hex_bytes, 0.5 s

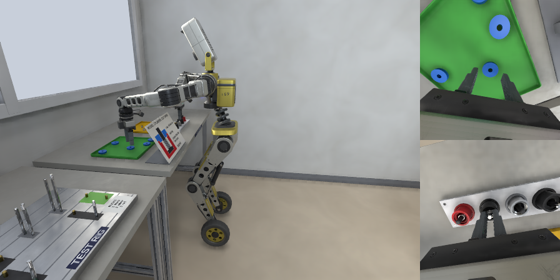R -220 392 1565, 0 100 0, -10 0 -99, 14. L -425 400 1080, 0 100 0, 60 0 -80, 52. Base. Camera 449, 0 34 94, 100 0 0

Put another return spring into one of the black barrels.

800800800800800800C2C800800800800800800863800800800
